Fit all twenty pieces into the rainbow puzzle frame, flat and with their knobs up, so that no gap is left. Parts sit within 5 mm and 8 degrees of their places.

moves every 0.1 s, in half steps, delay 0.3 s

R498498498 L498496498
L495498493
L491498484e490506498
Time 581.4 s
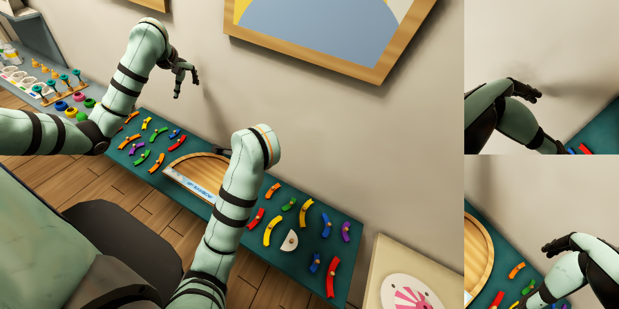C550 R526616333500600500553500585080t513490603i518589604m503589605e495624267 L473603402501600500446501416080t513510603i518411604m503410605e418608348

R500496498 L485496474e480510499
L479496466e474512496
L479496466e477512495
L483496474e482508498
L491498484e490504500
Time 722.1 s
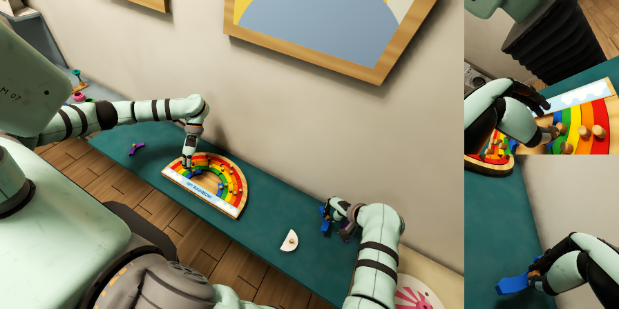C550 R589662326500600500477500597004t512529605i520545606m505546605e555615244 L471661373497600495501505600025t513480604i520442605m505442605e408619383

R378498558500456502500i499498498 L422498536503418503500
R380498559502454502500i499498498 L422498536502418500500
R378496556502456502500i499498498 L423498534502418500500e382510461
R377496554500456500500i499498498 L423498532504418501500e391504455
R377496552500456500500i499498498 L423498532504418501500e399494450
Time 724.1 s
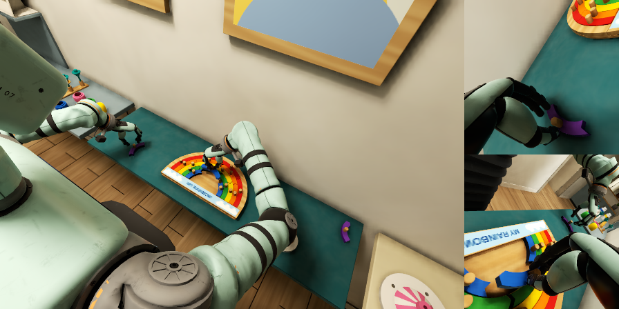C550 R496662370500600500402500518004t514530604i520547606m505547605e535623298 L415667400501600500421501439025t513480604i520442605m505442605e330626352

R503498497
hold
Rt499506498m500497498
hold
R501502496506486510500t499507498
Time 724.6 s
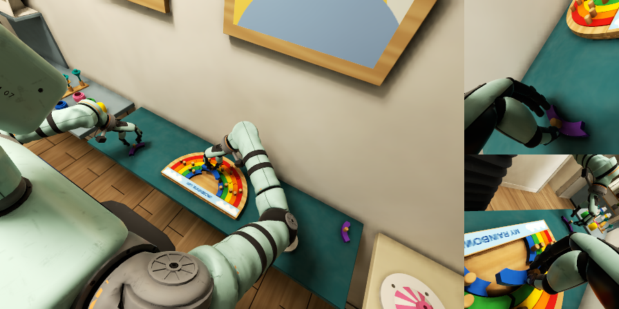C550 R496662370500600500402500518004t514530605i520547606m505547606e535623298 L415667399501600500421501439025t513480604i520442605m505442605e331627352

R505512497515464522500
R505518497517464524500
R503518497511482515500t500508497i499495498
R503514495505496505500
R503508495502502502500
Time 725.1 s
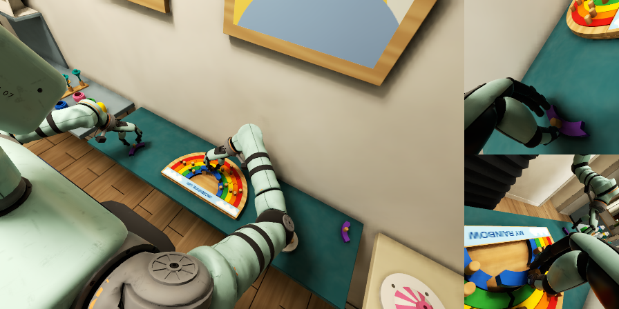C550 R496664370489599506401489501004t513530605i520547606m506547605e534625298 L415667399501600500421501439025t513480604i520442605m505442605e331627352

R505504495502506500500
R508500494500506500500
R506500493497504497500
R502502498496502491500
R498504502492500488500
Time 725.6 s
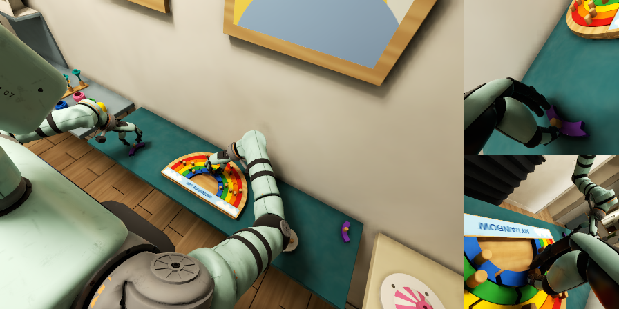C550 R497668370484598509401484498004t513530604i520547605m506547605e533628296 L415667399501600500421501439025t513480604i520442605m505442605e331627352

R493506503491500488500
R493506503494498488500
R496504501
hold
hold
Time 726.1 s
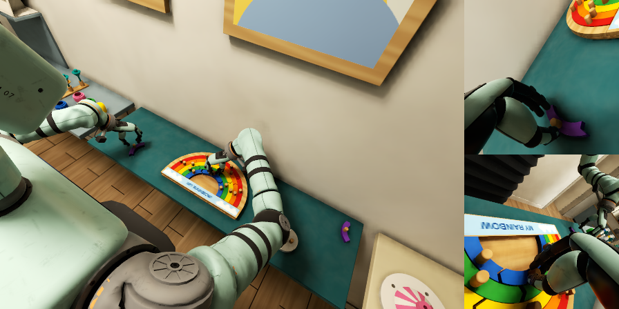C550 R497670370492600504400492500004t513530604i520547605m506547606e532627298 L415667399501600500421501439025t513480604i520442605m505442605e331627352

Rt499506499i499496499 L500506498t500498500i500502500m500503500
R501496496t500502500i500499500m500499500 L500514500t500496500i500505500m500505500
Rt500499500i500501500m500501500 L500514498t500496500
Rm500501500 L501512496t500496500i500505500m500505500
Rt500498500i500502500m500502500 L500508498t500497500i500505500m500505500
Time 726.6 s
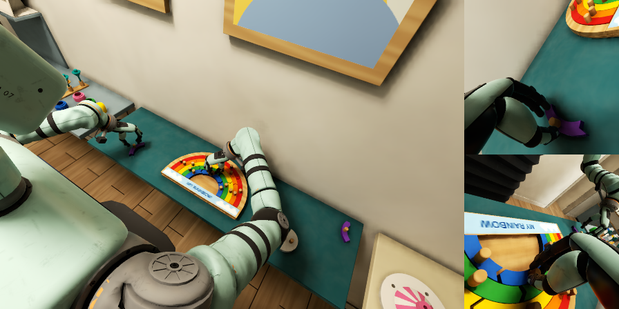C550 R497670370494600503400494499004t513530604i520547606m506547605e531626299 L415668399501600500421501439023t513479604i520443605m505443605e331627351

R500496498t500498500i500502500m500502500 L500504498t500497500i500505500m500505500
R500494498t500494500i500507500m500507500 Lt500497500i500505500m500505500
R500492498t500492500i500509500m500510500 Lt500496500i500505500m500505500
R500478498t500494500 L499494496t500496500i500505500m500505500
R501466496m500504500 L499490496t500501500i500506500m500500499
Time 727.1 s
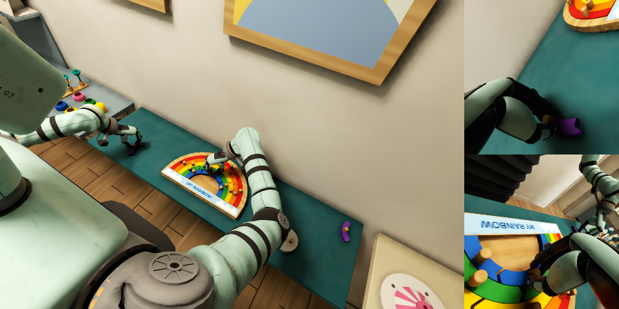C550 R497670370494600503400494499010t513527605i521550606m506550606e532626299 L415671399501600500421501439010t513473604i520451605m505451605e331629350

R505464495500502500500 L498480498t500496499i499502499m500502499
R514470493498506500500 L503468497500502500500t501491497i498503498m500503498
R528482486498512502500i499500500 L521458488500516500500t501493498i499501498m500502499
R544492477500516502500 L544452477500532500500e517482543
R571498467498524500500 L568452464500552500500m500502499e534486557
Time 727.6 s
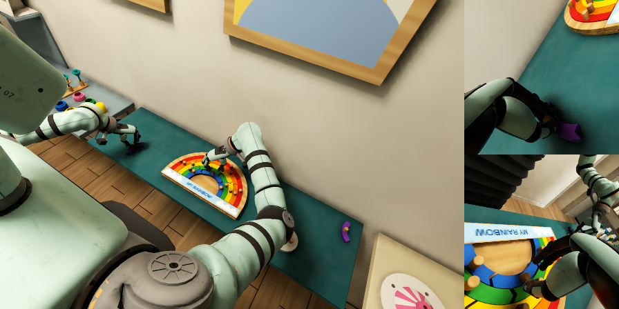C550 R497664370494600503400494500025t513521605i521558606m506559606e534624299 L415669399501600500421501439006t513473605i521455606m505454605e331628351

R591496459498534500500 L586458454500568500500t501494498i499502498e554492568
R605496452498540500500 L602472447500580500500t500493498i499504499m500503499e580504572
R613498446496544499500 L614486442498590500500i499504499e605516571
R615498444496546499500 L619492439498594500500m500504498e626518568
R617498447498546500500 L618492441498592498500e642514559
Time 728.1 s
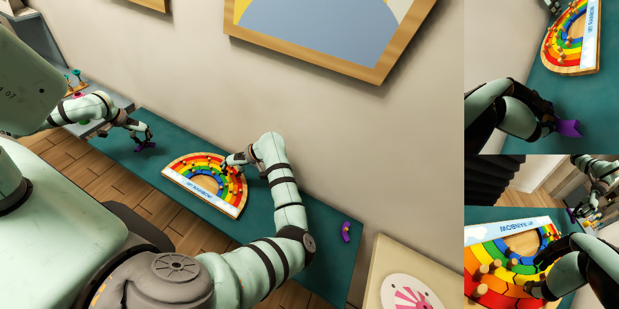C550 R513662363495600503402494521025t513520605i520558606m506559606e543623287 L429658392501600500404501473005t513471604i520454605m505454605e337624363

R617496447498546500500 L618492441498592498500e655506548
R615494446496544499500 L618494441500594500500e667496532
R615496444496544499500 L616494440500592500500
R615500444498546498500 L612496441500590498500
R615498444498546498500 L601502443500584498500
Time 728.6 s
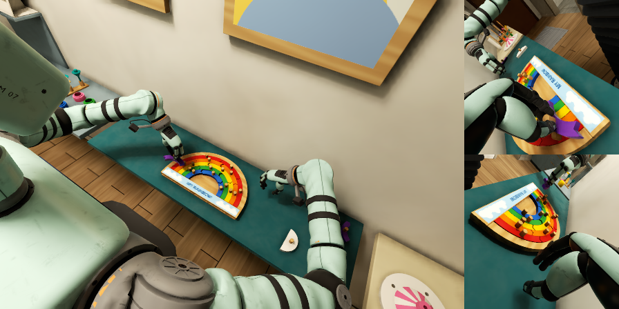C550 R549662347496600502423496564025t513520605i520558606m506559606e552620264 L463657375500600499423501564004t513471604i520454605m506454605e373627380

R613494446498546498500 L589510451500572498500
R613498446498546498500 L570514463500556498500
R613506446497544497500 L547512474502540498500
R603510452497542495500 L521506488502520498500
R589516459499538496500 L505500497
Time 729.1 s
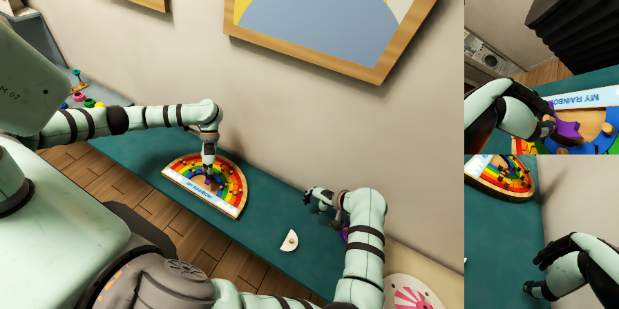C550 R579662333497600502454497589025t513520605i520558606m506559606e555615250 L490658362499600498486501599004t513471604i520454605m506454605e418619378

R567518468499528496500 Lt501494499i499503499m499503499
R544516477498520498500 Lt501496499i499502499
R521510488 Lm500502499
hold
hold
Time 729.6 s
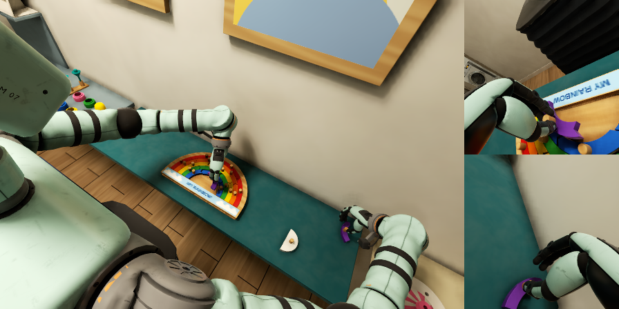C550 R606666320499600501489499599025t513520605i520558606m506559606e556613250 L497660359499600499506501600004t513471604i520454605m505454605e430616372

hold
R496496501500502498500
R496496499
L494496501
hold
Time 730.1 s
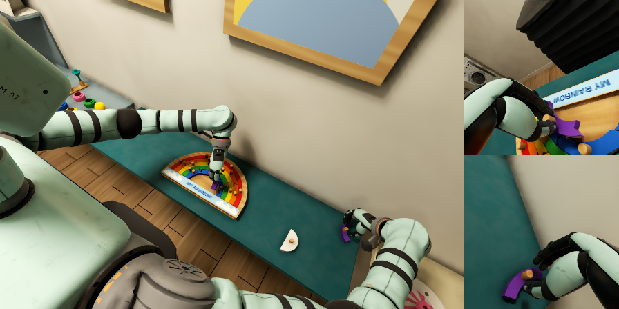C550 R609668318499600501494499600025t513520605i520558606m506559606e556614251 L497660359499600499505501600005t514471604i520454605m506454605e430616372

hold
hold
L498510502496490501500
L500522502493482503500
L498522502495488503500
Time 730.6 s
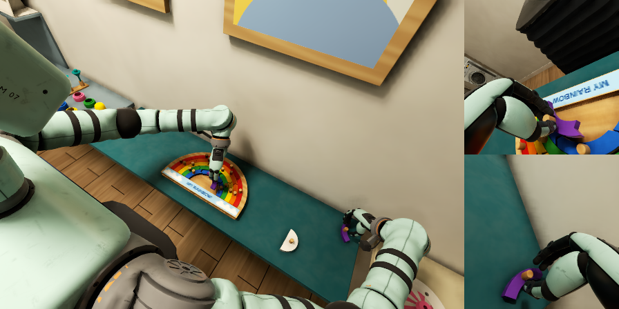C550 R609668318500600501495499600025t513520605i520558606m506559606e556614250 L496660359499600499505501600005t514471604i520454605m506454605e430616372

L498516500
L498514498
L498512498500502498500
L499510496500512498500t499495498
L502508492500520500500
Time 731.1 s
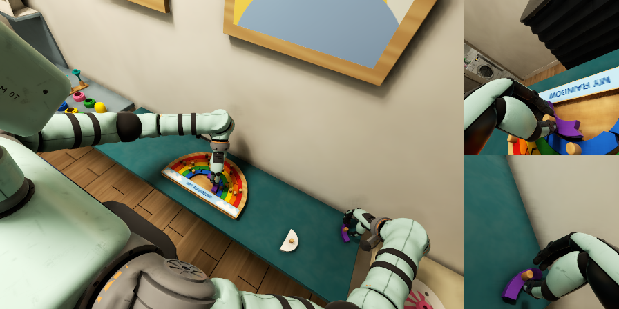C550 R609668318500600501495499600025t513520605i520558606m506559606e556614250 L497666359497600495497505600005t514471604i520454605m506454605e429618371

L501506494502516500500
L498502498
hold
L496498499
hold
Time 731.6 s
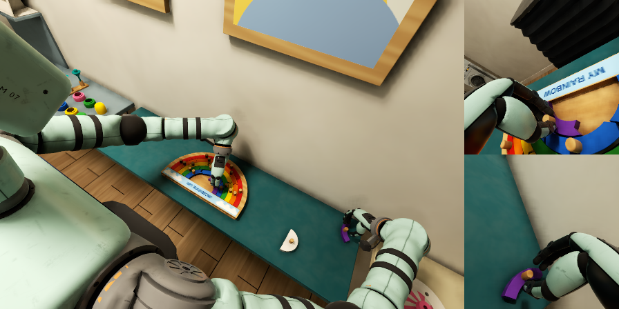C550 R609668318500600501495499600025t513520605i520558606m506559606e556614250 L497669358497600496507504600005t513472604i520454605m506454605e434618367

hold
R496502501t500505500i500494500m500494500 Lt500497500i500501500m500501500
R495510503500498500500 L498496502t499500500i500501500m500501500
R495514503t500505500i500493499m500494499 Lt500501500i500499500m500499500
R496512501t500505500i500493499m500493499 Lt500502500i500498500m500498500
R498506500i500494500 Lt500502500i500497500m500497500
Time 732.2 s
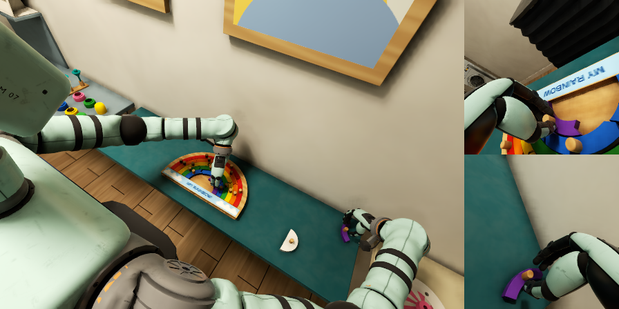C550 R609669318500600501495499600023t513521605i520557606m506558606e556614251 L497669358497600496508504600005t513472604i520454605m506454605e434618367

R498500498t500504500m500495500 L497496497t500503500i500497500m500497500
Rt499505500i500495500m500495500 Lt500507500i500490500m500490500
Rt500501500i500498500m500499500 L496492499t500506500
Rt500505499i500497499m499499499 L496478499t500503500m500493500
R497492497t501509497i499496498m499497498 L496466499t500501500
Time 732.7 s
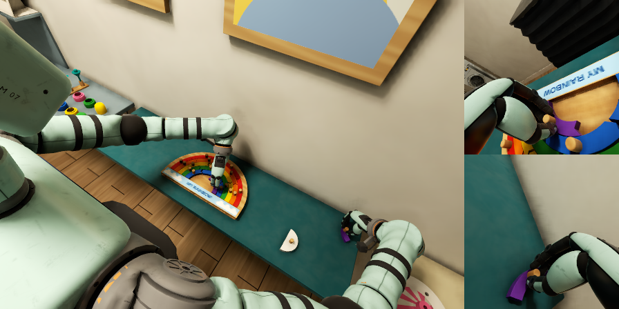C550 R609672319499600501494499600007t513528605i520548606m506548605e555615253 L498669358497600496508504600011t513475604i520451605m506451605e434618367

R497480497 L494464501
R494466499500502500500t501510497i499495498m500495498 L488468506498498500500
R478454505500506500500t501509497i499494498 L476478515498496500500
R456450514500510500500 L462490524500494500500
R429452525500514500500 L444496537502490500500
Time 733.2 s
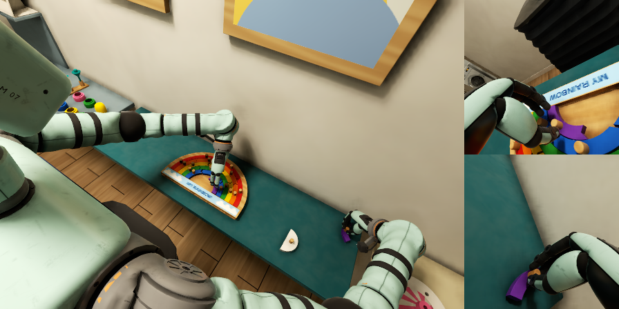C550 R609671319500600501494499600004t513530605i520546605m505547605e555615252 L497664359497600497508504600026t513480604i520442606m506442605e433616369

R406458534500518500500 L431496550502486500500
R390476541500522500500 L417492559500484500500
R382490543502524502500e498498483 L408486563500482500500
R375496543502526502500e496512499 L407482565500482500500
R375498543502526502500e496522518 L409478565500484500500
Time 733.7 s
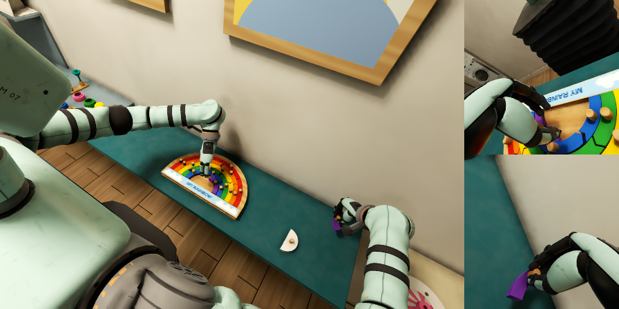C550 R598660323500600500503500600003t513530604i521546605m505547605e556609240 L488661366498600497501503600026t513480604i520442606m506441605e419618378

R375498543502524500500e492536533 L409478567502484500500
R373498543500524502500e488550551 L409482565502482500500
R377496544500526502500 L416482561500484500500
R382496543502526502500 L426482555500486500500
R381496545502526502500 L443486542502490500500
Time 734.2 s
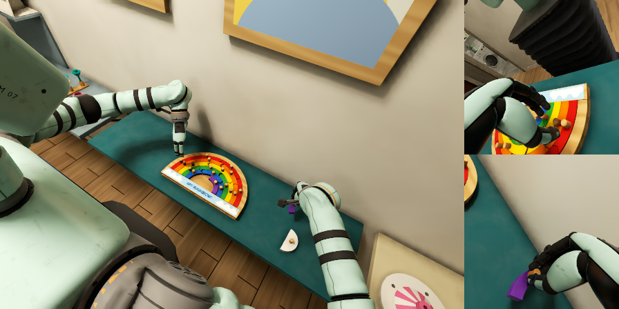C550 R564659335500600500527500596003t513530604i521546605m505547605e555613240 L463657384499600498484502599026t513480604i520442606m506441605e392617387

R379496546500526500500 L461490528502494500500e475496501
R379496544500526500500 L478492514500496502500
R380498540500526500500
R384498541500526500500
R386498542500526500500
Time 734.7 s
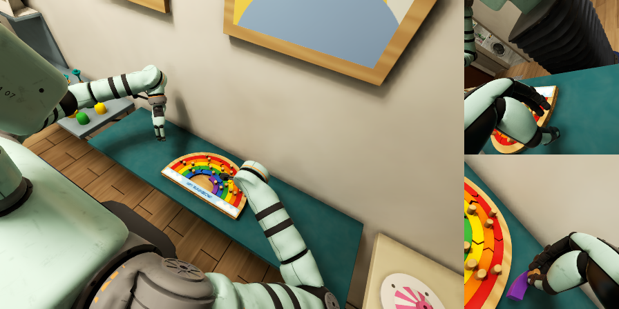C550 R527658349500600501552500585003t513530604i521546605m505547605e547628263 L443653399500600499471501596026t513480604i520442606m506441605e376613388

R393502539500524500500
R404506534500520498500
R425510524500516498500
R449512515500512500500e449504525
R476508507
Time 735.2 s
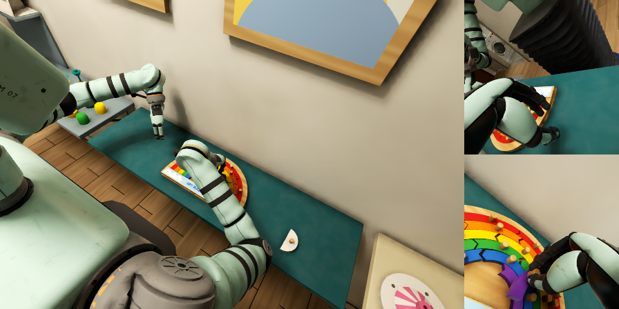C550 R495659361499600501571500570003t513530604i521546605m505547605e520643290 L442653399499600499470501595026t513480604i520442606m506441605e376613388

hold
R501496496
R501496496
hold
hold
